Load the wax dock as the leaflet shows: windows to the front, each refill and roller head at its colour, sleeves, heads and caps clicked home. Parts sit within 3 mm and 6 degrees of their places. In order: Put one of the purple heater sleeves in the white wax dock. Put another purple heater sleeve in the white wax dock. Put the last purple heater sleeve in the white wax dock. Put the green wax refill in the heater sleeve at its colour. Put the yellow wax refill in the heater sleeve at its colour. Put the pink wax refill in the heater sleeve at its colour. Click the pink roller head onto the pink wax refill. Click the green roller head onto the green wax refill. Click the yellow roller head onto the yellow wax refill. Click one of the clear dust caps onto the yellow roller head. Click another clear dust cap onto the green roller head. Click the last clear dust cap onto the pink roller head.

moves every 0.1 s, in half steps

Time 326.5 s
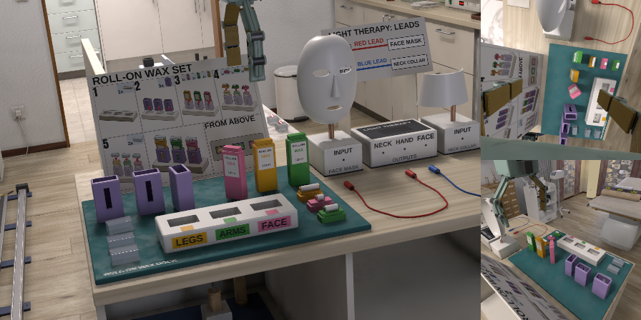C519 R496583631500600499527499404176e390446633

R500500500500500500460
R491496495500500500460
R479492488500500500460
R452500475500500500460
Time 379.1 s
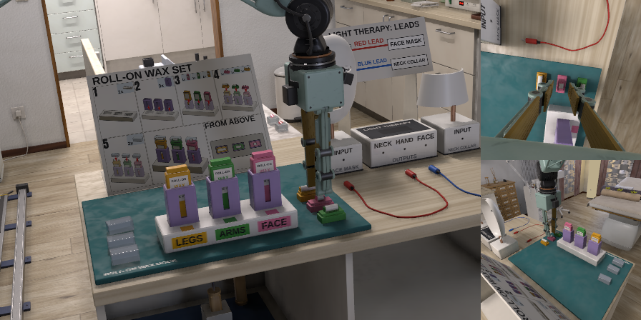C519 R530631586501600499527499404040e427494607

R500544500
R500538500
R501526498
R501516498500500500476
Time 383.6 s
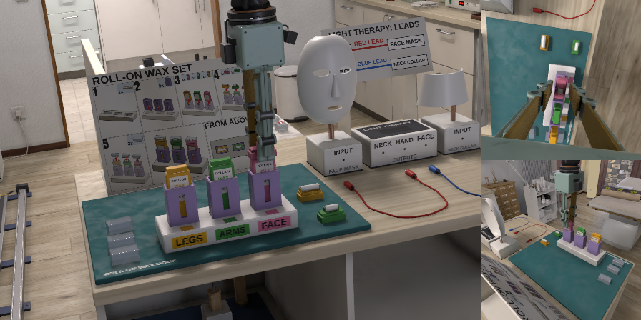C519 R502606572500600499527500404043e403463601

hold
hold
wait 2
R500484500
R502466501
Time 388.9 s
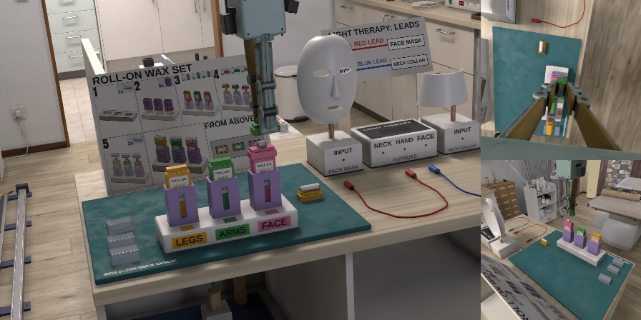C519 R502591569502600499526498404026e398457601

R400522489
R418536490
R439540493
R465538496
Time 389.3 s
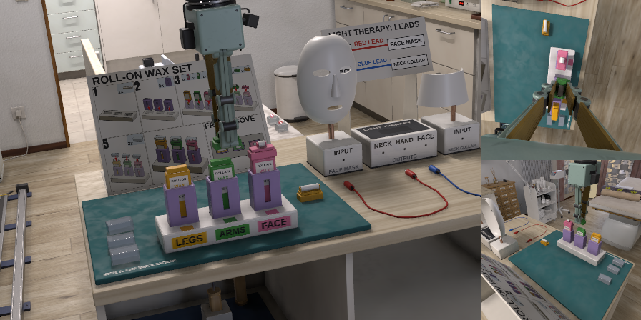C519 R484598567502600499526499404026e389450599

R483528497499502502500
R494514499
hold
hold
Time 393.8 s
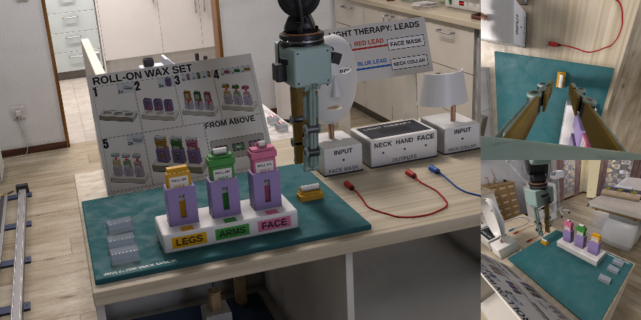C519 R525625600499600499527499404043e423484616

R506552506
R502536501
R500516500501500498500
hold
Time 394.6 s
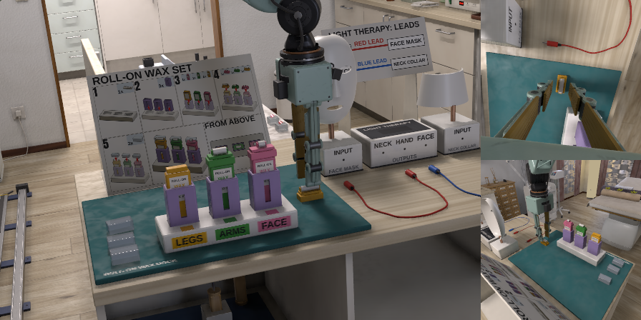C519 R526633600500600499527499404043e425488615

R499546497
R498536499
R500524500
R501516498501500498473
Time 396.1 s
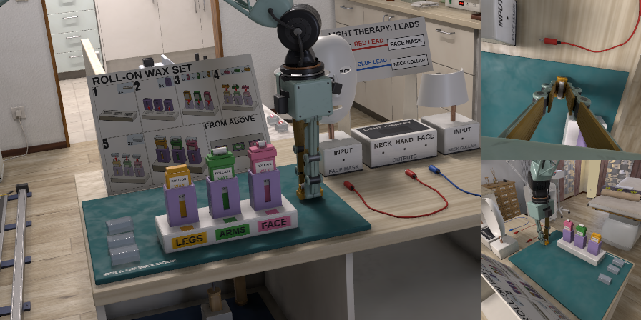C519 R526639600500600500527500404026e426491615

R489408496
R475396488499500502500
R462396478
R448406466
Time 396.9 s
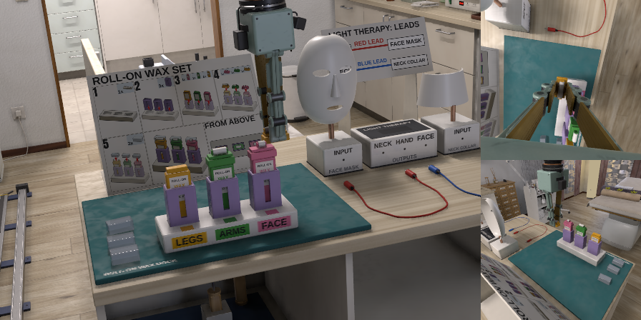C519 R507601589502600499527498404026e403461610

R412454448
R410464444
R408472443500502504500
R406482442
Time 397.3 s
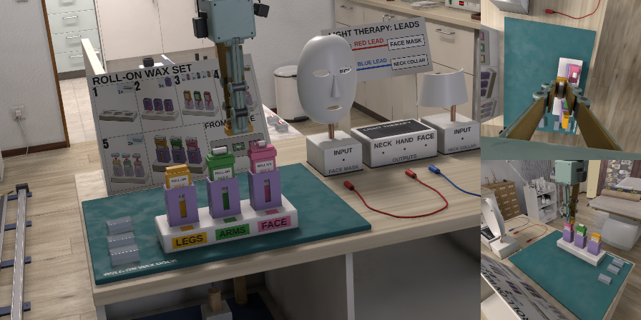C519 R491594579502600499527499404026e389448606

R405488444
R404500445
R406514446
R421532453
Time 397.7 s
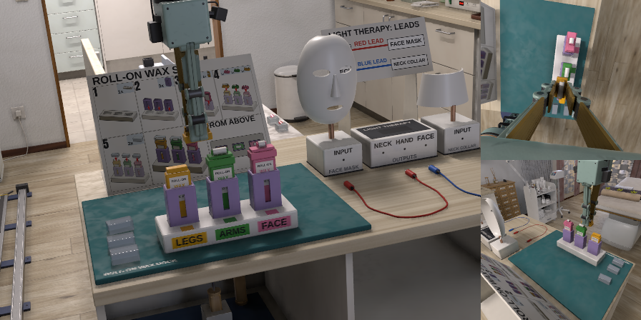C519 R469593566502600500526499404026e377440600

R437544464
R464542479
R484530491
R498516496
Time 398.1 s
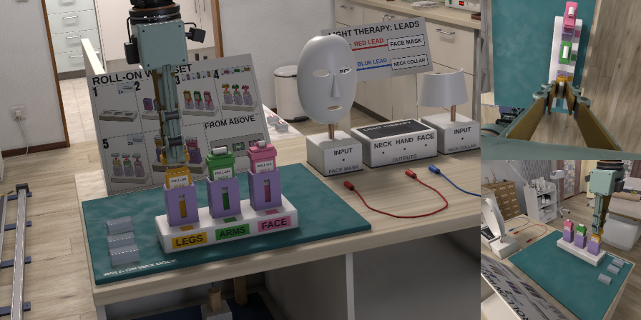C519 R460600561501600500526500403026e376441597

hold
hold
hold
hold
R500504500
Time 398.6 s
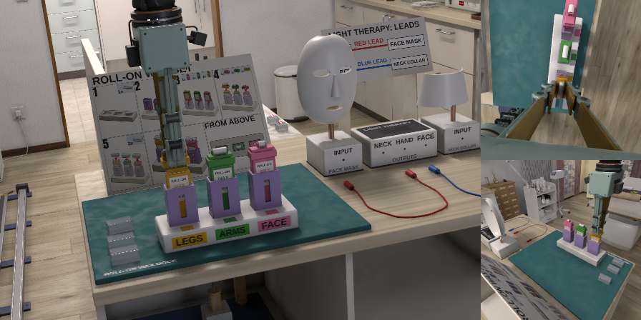C519 R460601561500600499526499404026e377441597

R500506500
R502510501
R502510501
R502512501501500498500
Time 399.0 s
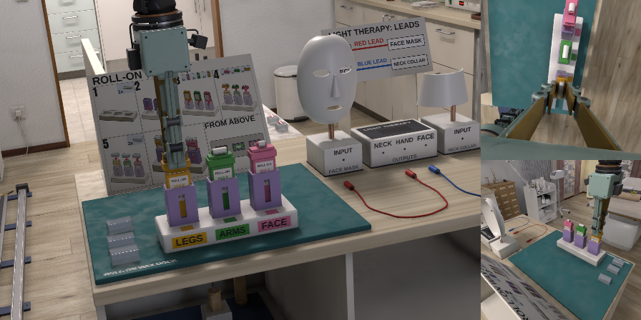C519 R461603561500600499526499404026e378442596

R500510500
R498512499
R497516501
R497520501
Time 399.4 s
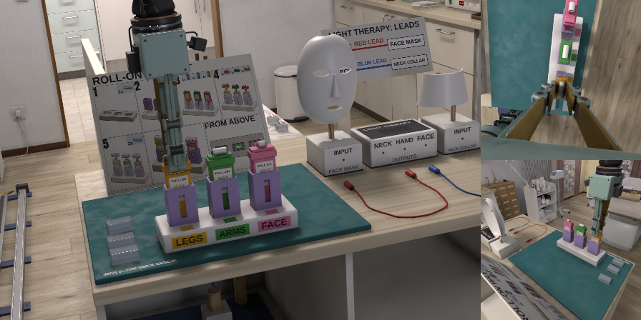C519 R461604561501600500526499403026e378442596

R497520501
hold
hold
R498508499502498501517
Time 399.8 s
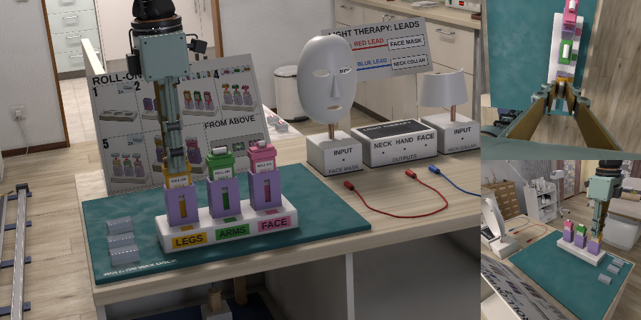C519 R461605561501600500526499404026e378443596

R498504499
R498502499
hold
hold
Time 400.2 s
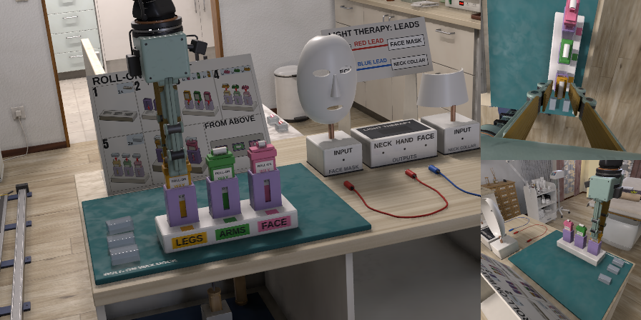C519 R460605561501600500527500404043e379443595

R500500500
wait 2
R500484500500500500494
R499466502
R491442500
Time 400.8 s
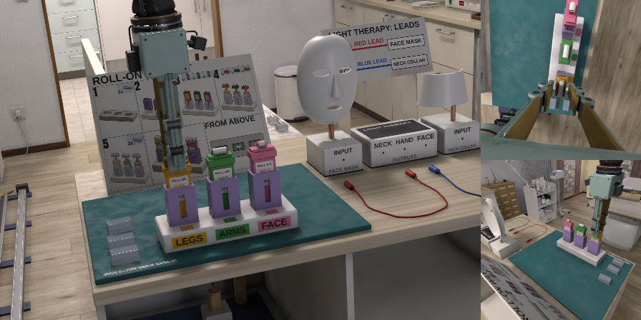C519 R460602561501600500527500404037e377442596

R480434498
R457456494
R436490491499500502500
R423534490
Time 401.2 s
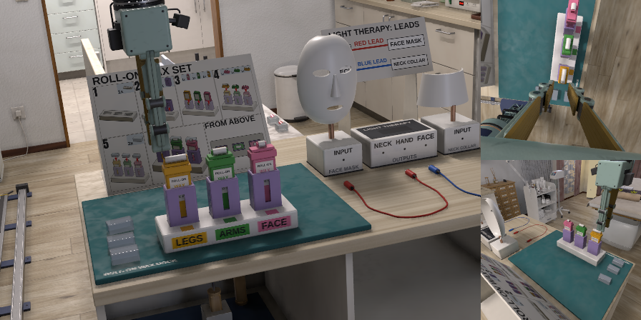C519 R452593560501600500527499404037e368435598

R420560491
R426584492
R436594496
R446602497
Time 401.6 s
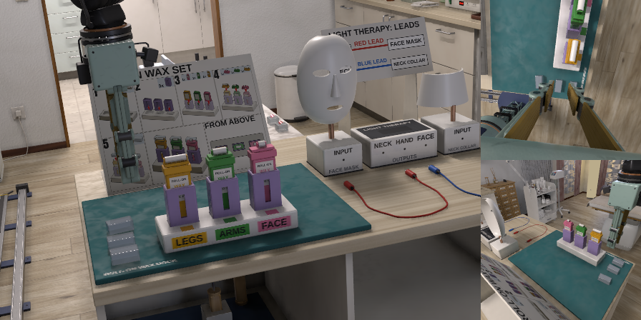C519 R437609558501600500527500404037e367436593

R457604499
R470596499
R482582499
R492556498
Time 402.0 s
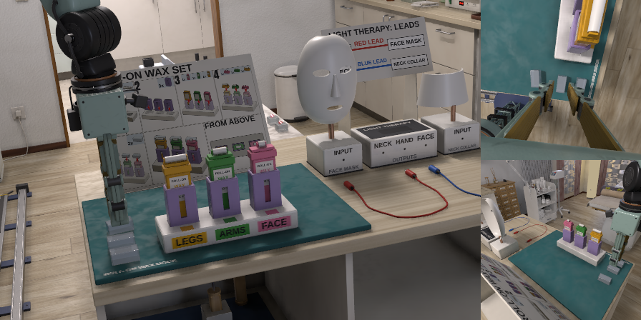C519 R431628558500600500527500404037e376444587

R497534498
R498514499
hold
hold
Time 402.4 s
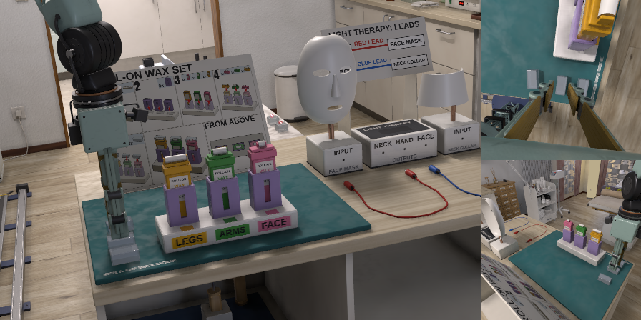C519 R430634558500600500527500404037e379447585

hold
R501512498
R501524498
R500530500
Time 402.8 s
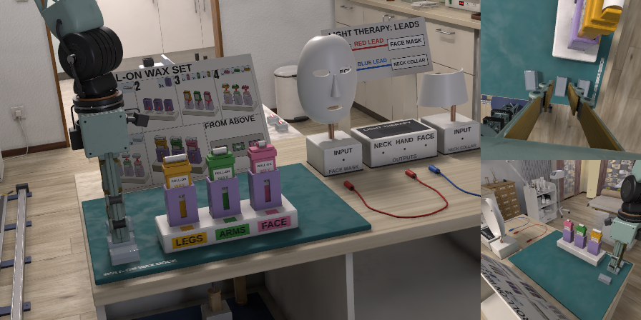C519 R430636557500600500527500404037e380448584

R499526502
R500518500
R500512500498500499479
R500506500
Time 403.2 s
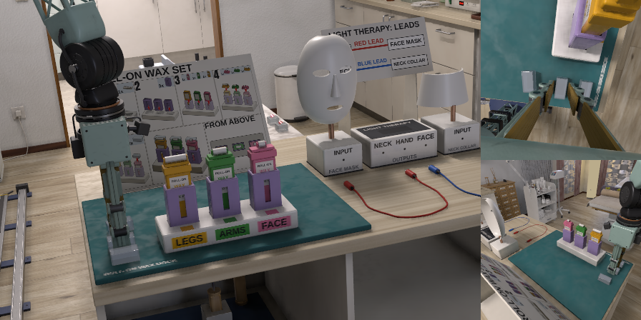C519 R430641557500600499527499404034e383451583

R499502502500500500500
hold
R500500500
hold
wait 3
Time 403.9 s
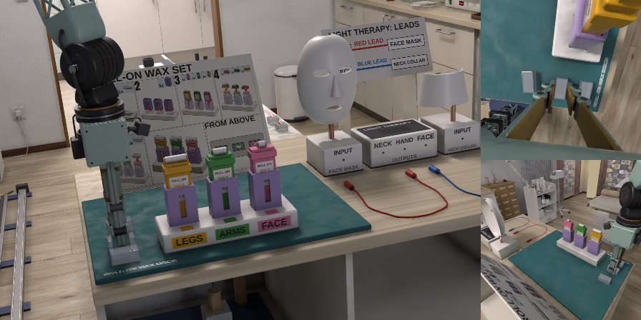C519 R430641558500600499527499404026e383451583

R500484500
R500464500
R502434501
R507412500
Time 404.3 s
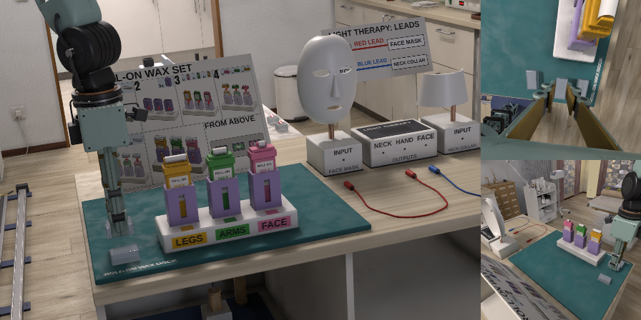C519 R430631558501600499527499404026e379446585

R512396502
R521392503
R532396504
R541402505
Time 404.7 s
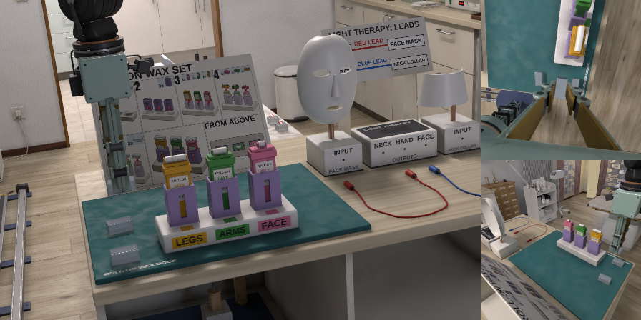C519 R435609558501600499527499404026e367436593

R557408505
R569414505
R582428505
R587448508
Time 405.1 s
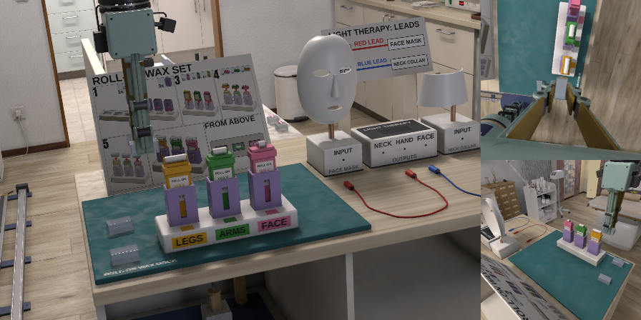C519 R449592559500600499527499404026e366434598

R581482507
R563510506
R539526504
R517524503
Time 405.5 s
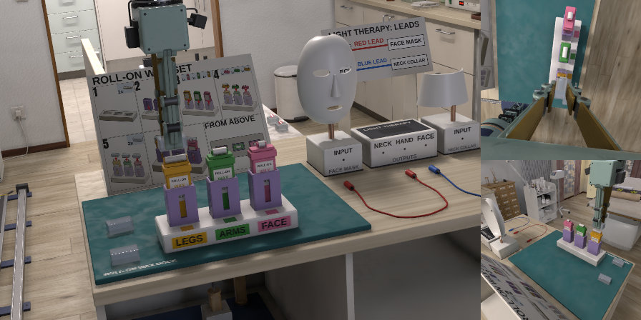C519 R461594561499600499527500404026e374439598

R504516500
hold
hold
hold
R500502500
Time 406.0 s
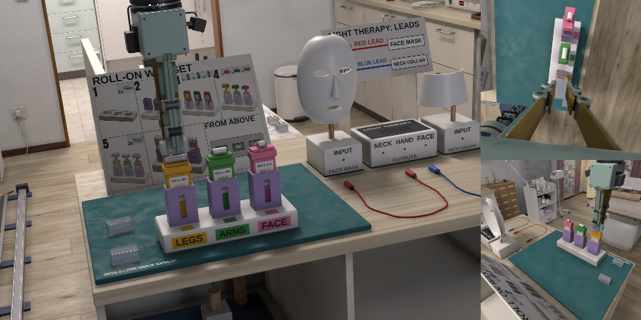C519 R461595561500600499527499404026e374439598

R499504502
R499508502
R499510502501500498500
R499512502
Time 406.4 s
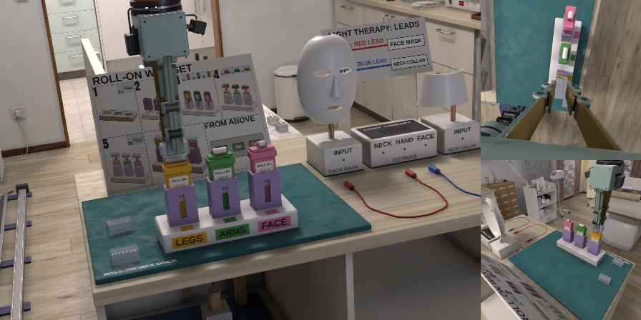C519 R461596561501600499527499404026e375440597

R497512501
R500512500
R501512498
R501510498
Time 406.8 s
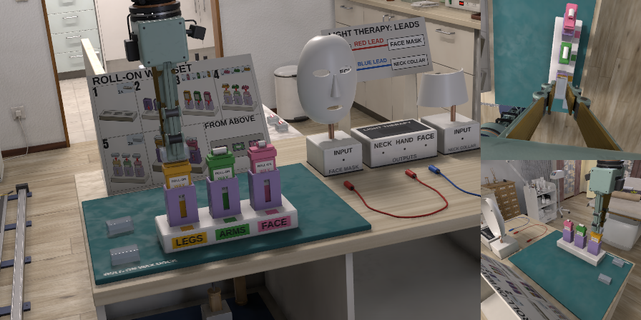C519 R461599561501600500527500404026e376440597

R498512499
R498512499
R498512499
R499512502
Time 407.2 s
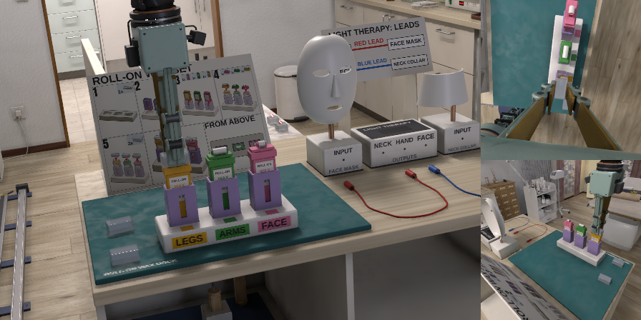C519 R461601561501600500527500404026e377441596

R499514502
hold
R498512499
hold
hold
